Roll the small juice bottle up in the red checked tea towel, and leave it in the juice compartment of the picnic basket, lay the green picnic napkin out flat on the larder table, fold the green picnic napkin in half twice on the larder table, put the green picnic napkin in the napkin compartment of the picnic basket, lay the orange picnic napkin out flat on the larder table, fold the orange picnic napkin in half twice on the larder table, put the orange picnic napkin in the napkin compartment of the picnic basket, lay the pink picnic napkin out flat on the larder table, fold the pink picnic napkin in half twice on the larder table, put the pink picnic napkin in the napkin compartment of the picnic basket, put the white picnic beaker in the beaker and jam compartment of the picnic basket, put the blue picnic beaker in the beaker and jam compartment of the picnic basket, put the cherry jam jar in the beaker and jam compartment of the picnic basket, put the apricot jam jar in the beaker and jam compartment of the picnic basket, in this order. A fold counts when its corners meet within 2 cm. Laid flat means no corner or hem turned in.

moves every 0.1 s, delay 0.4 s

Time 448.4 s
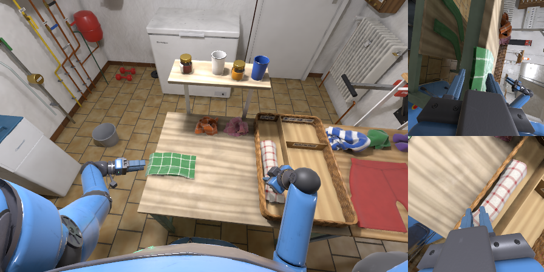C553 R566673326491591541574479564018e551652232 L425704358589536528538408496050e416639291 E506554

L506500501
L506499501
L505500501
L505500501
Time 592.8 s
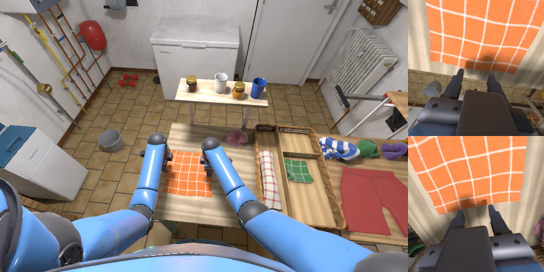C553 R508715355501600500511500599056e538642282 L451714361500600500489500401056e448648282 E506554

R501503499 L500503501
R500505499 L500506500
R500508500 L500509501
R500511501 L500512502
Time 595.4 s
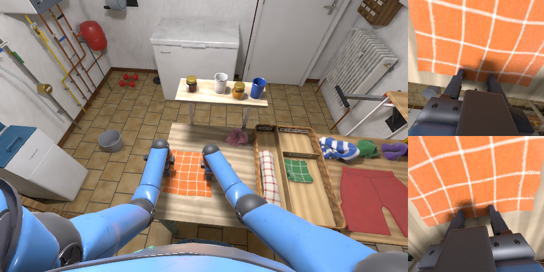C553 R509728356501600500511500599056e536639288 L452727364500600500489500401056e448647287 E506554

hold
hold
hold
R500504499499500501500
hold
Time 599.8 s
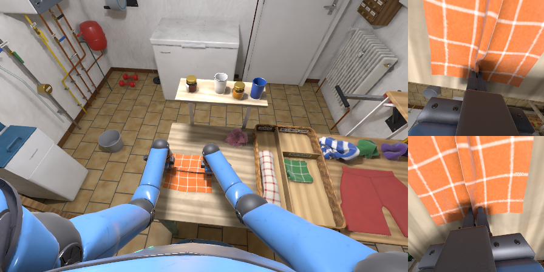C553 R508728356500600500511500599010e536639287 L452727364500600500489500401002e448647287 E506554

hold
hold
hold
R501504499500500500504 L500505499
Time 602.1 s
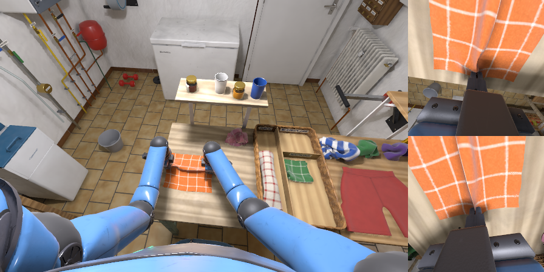C553 R509721356500600501511499599002e538642283 L451720363501600501489501401002e448648284 E506554

R494478506504500501500 L493478505504500499500
R493479508505500501500 L491480507505500499500
R491480510506500501500 L490482508505500500500
R488481511506500501500 L488482509506500500500
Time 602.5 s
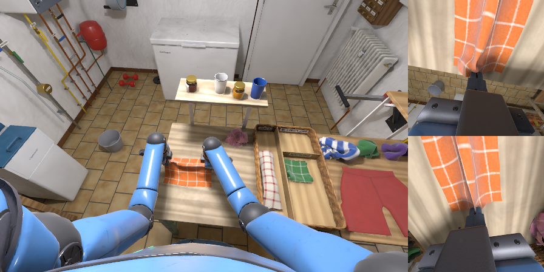C553 R507711357499600506511495599002e539643280 L450710364501600505489505401002e448649281 E506554

R487483511506499501500 L487483511507500499500
R487487512506499501500 L487486512506500499500
R487491513506500501500 L487489514505500500500
R486493515505500501500 L487493516504500500500
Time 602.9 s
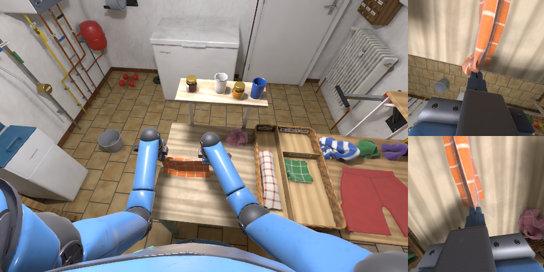C553 R505702361497599512511488599002e538643280 L447702367502599511489511401002e447649280 E506554

R486495517504500501500 L487497516504500500500
R489497515503500501500 L489498514504500500500
R492499510503500500500 L491499510
R496499505 L495499506501500500500
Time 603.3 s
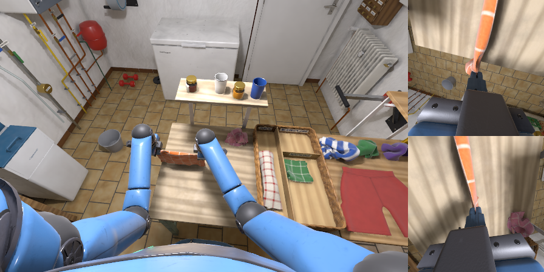C553 R498696367496597522511478597002e535641283 L440695373503598521489521403002e445648282 E506554

R498499502 L499499502501500500500
L500499500
hold
hold
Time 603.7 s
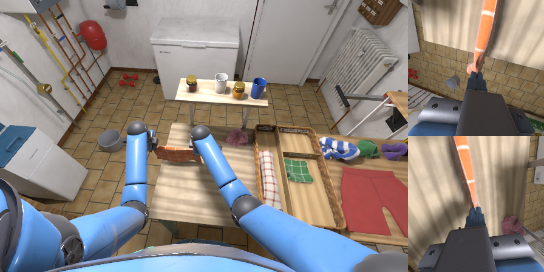C553 R494695372496596526511474596002e533639285 L436695379503597525489525404002e444647285 E506554

hold
hold
hold
hold
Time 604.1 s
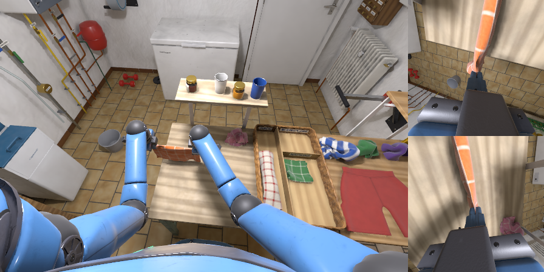C553 R493695373495596527511474596002e532639286 L436694379503597525489526404002e443647285 E506554

hold
hold
hold
hold
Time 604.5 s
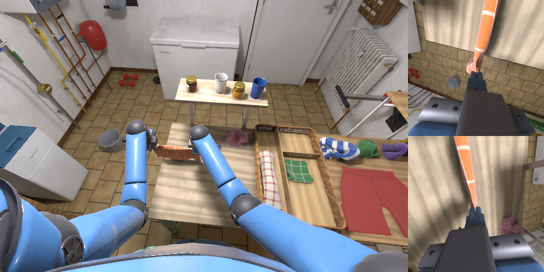C553 R493695373495596527511474596002e532639286 L436694379503597525489526404002e444647285 E506554

hold
hold
hold
hold
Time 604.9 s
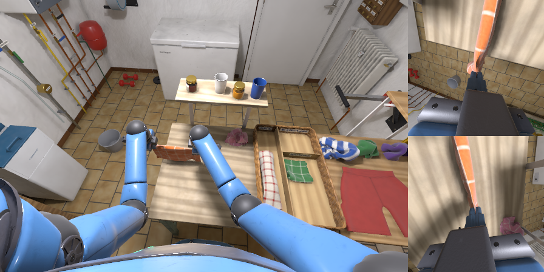C553 R493695373495596527511474596002e532639286 L436694379503597525489526404002e444647285 E506554

L500500500
hold
hold
hold
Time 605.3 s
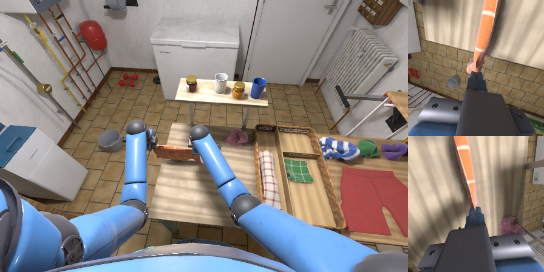C553 R493695373495596527511474596002e532639286 L436694379503597525489526404002e444647285 E506554

L500500499
R500501499 L500501499
R500503497502500501500 L500503497501500500500
R500506495503499501500 L501505494503500500500
R499507492503499500500 L501507491504500499500
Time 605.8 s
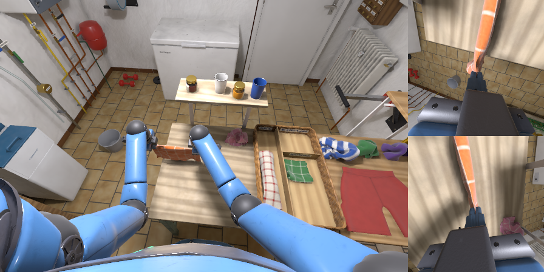C553 R493695373495596527511474596002e532639286 L436694379503597525489526404002e444647285 E506554

R499508488504500500500 L500509489504500499500
R499509486505500501500 L499510487505500500500
R499510486506500501500 L498509485506500500500
R498510486506500500500 L499510485506500499500
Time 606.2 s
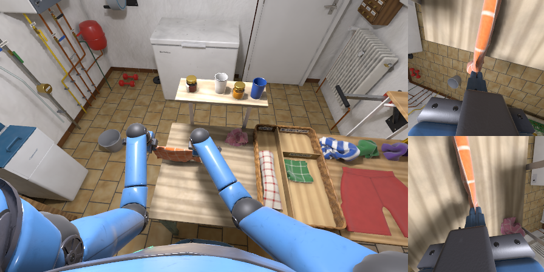C553 R493697371495596529510472595002e533640283 L436696377503596528489528405002e444648282 E506554

R498511485506500500500 L499511486506500499500
R499512486506499500500 L499512486506500500500
R499513487506499500500 L499512487506500500500
R500512489505500500500 L499512487505500499500
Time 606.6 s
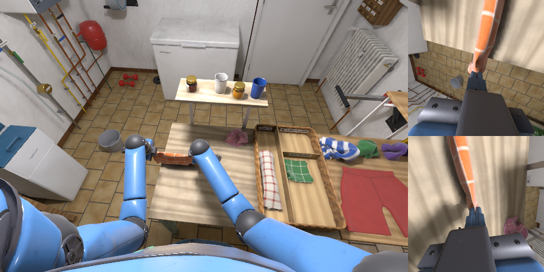C553 R493701366494593536511464593002e536644276 L435701371504593535490536407002e445651273 E506554

R500512489505500500500 L499512488505500499500
R499513487505500499500 L499512488505500500500
R498513487505500499500 L498513487506499500500
R498513487506500500500 L498513487506499499500
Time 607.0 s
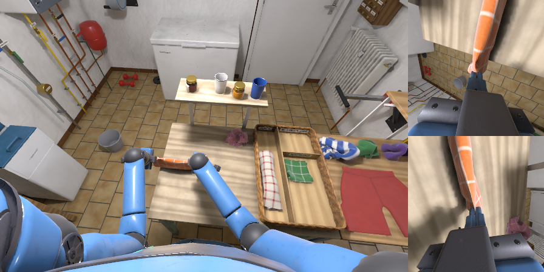C553 R492707360494589545510456589002e539648267 L435706365505590543490543410002e446652262 E506554

R499513486506500500500 L499513487506500499500
R498512486506500499500 L500513487506500500500
R499512487506500499500 L499513487506500500500
R499512488506500500500 L498512487506500499500
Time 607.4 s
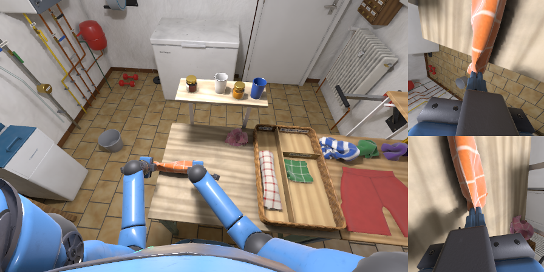C553 R491712354495586551509449586002e541650261 L434712360506586550491551414002e448653253 E506554

R498512488506500500500 L498512487506500499500
R498511488505500500500 L499511487505500500500
R499509488504500500500 L499509488504500500500
R499507490 L499507490
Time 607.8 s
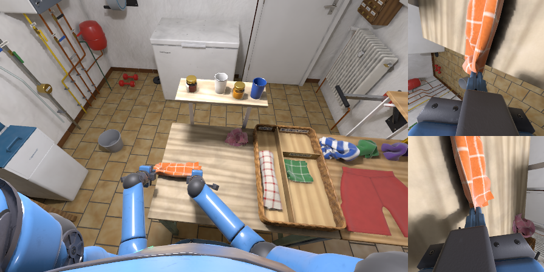C553 R491718348496581559509441581002e544651255 L434718354507581558492558419002e450652246 E506554

R500505492 L499505492501500500500
R500502495 L499503495
R500501497 L500501497
hold
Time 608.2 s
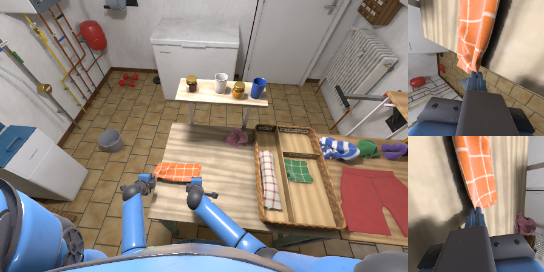C553 R490722343496576565509436576002e546652252 L433722349507577563492564423002e452651240 E506554

hold
hold
R500499500501500499514 L500500501500500500514
R500499500501500499510 L500500500500500500510
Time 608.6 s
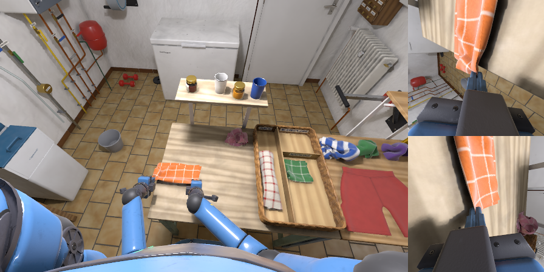C553 R490724341496576564509436576002e547652250 L433723347507577564492564424002e453651238 E506554

R500500500500500500500
hold
hold
hold
hold
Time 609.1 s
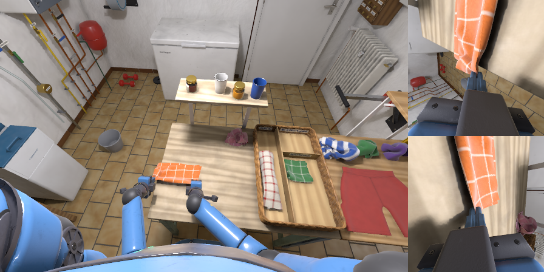C553 R490723341497576565508435576006e546652250 L433723347507577564492564424002e453651238 E506554

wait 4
R501500500 L500500501
R502500499 L498499500
R503499498 L496499499
R505499497 L494499498
R509499496 L490498498
R511498495 L489497498
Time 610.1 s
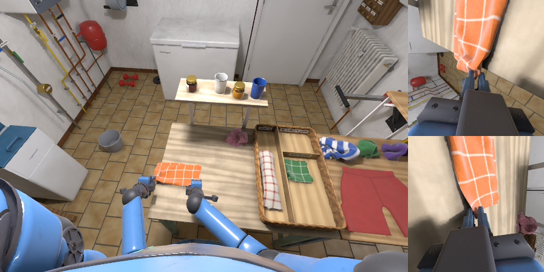C553 R490724341497576565508436576012e547652250 L433723347507577564492564424012e453651238 E506554

R510498495 L489497498
R510498496 L490498498
R511498496 L489497498
R509497497 L490498498
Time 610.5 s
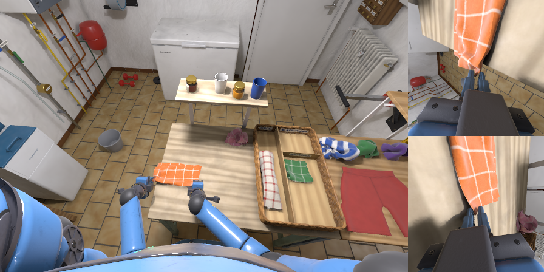C553 R493723340497576565508436576012e549652248 L430723346507577564492564424012e454651239 E506554

R507499497 L493498499
R504499499 L496499499
L498499499
R501500500
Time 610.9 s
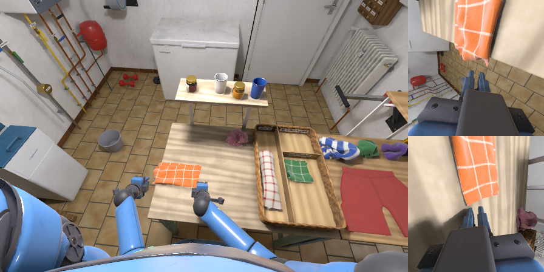C553 R497722338496576565508436576012e552653245 L425722345507577564492564424012e455651240 E506554

hold
L500500500
hold
hold
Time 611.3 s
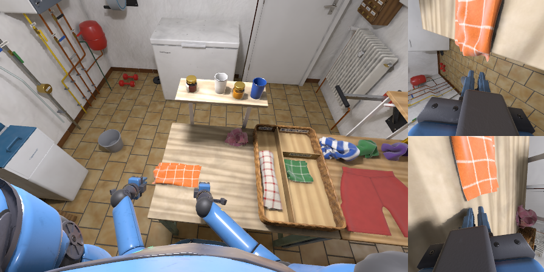C553 R499722337496576565508436576012e554653243 L423721345507577564492564424012e455651241 E506554

R501498499 L500499501500500500540
R503496499499501501500 L500497501499500500540
R508492499499503502500 L501494501497500500540
R513486499498504503500 L503490502494500500540
R521478497496506505500 L505485504491501501539
R529471496496508506500 L505481506488500501500
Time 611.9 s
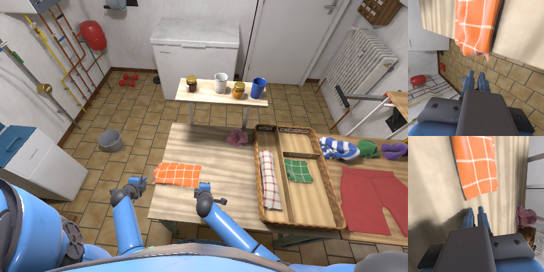C553 R500721337496576565509436576012e554653243 L423721345507577564492564423012e455651241 E506554

R533470496496509506500 L506481507487500501500
R535472496495509506500 L508483507487500501500
R536476495495509506500 L509488506488500501500
R538480494496508505500 L510494506490500501500
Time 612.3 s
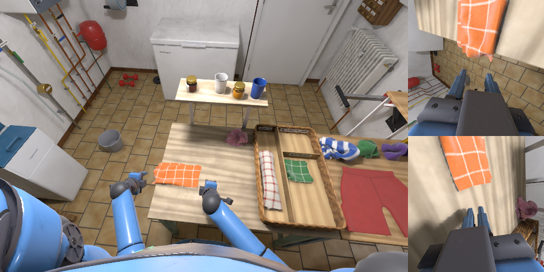C553 R507714336496579562519440578012e558652239 L424716346507583555491555417052e453652242 E506554

R541483493496507505500 L511499507491500501500
R544484492496507505500 L513501507491500501500
R545484491497508505500 L514500507491500501500
R546484490497508505500 L514500507491500501500
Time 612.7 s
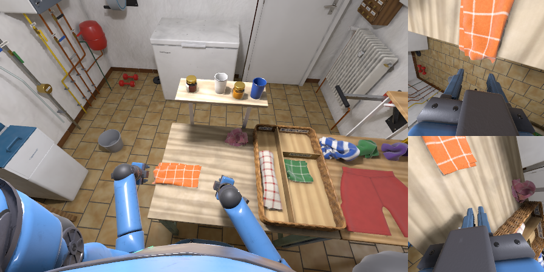C553 R523702333496583556535448578012e561651230 L428709349504592538490538408055e449652249 E506554

R546485489496507505500 L513500507490500500500
R545485490496507504500 L512500507491501500500
R543486491496507504500 L511500507492501501500
R541486491496507504500 L510501506492500501500
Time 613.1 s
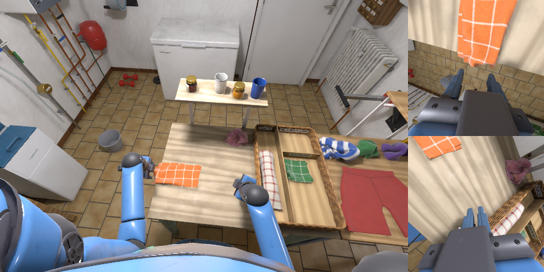C553 R542695329495585552547456576012e559650221 L433710353502597525490525404055e447653258 E506554

R542486490497506504500 L509501504493500500500
R544486489497506503500 L507500503494500500500
R546486489497505502500 L505500502496500500500
R546487489497504502500 L503502500498500500500
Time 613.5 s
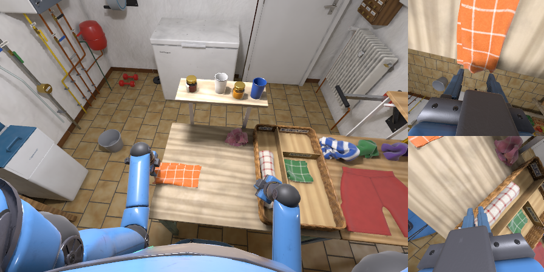C553 R562688325493588548558465573012e550649219 L439710355501599512489512401055e446652268 E506554

R544489488498504502500 L502503499499500500500
R543490487498503502500 L501502500499500500500
R544490487498503502500 L501501500499500500500
R545491488497504502500 L501502499498500500500
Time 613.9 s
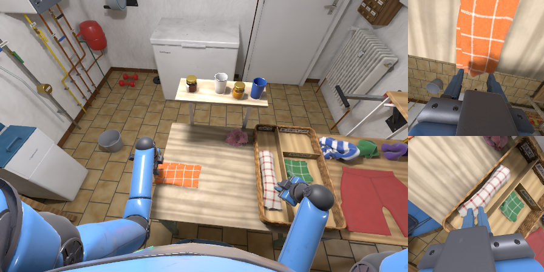C553 R581681319492589545565471570012e545651226 L442710357501600504489504401055e446650274 E506554

R544490487497504502500 L501502499
R541490487498503502500 L502501500499500501500
R533492490498502501500 L501501500
R523494493 L500501499
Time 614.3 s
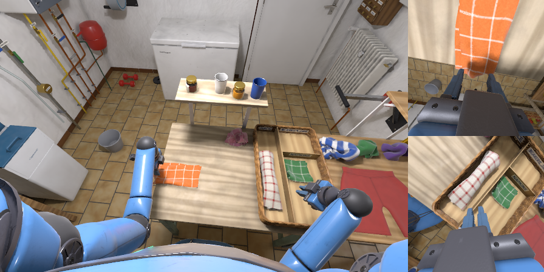C553 R600677313491590543570475567012e549652237 L442711356501600502489502401055e446650275 E506554

R512497496499501500500 L500501499
R505499498
hold
hold
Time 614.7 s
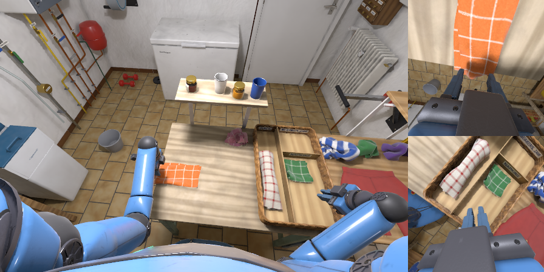C553 R616673308490590542573478565012e559652245 L442712356500600500489500401055e446650276 E506554

L500500500499500500500
hold
hold
hold
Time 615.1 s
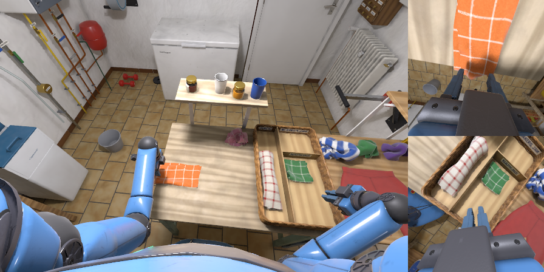C553 R619672307490591541573479565012e562652247 L443713356500600500489500401055e446650276 E506554

L500501500
L500503501
L500505501
L501509501
L501512502
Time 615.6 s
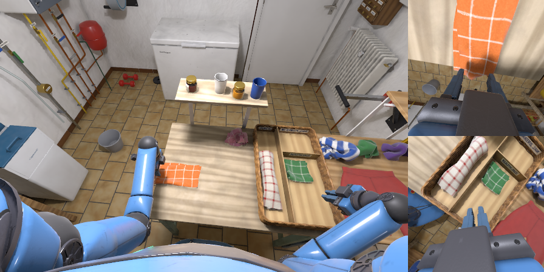C553 R619672307490591541573479565012e562652247 L443713356500600500489500401055e446650276 E506554

L500515503
L500516503
L500515502
L501513502
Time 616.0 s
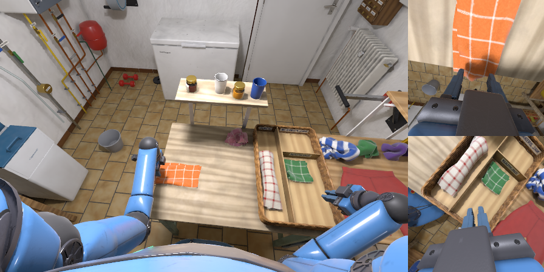C553 R619672307490591541573479565012e562652247 L443715356500600499489499401055e446650277 E506554

L501510502
L501507501
L500504501
hold
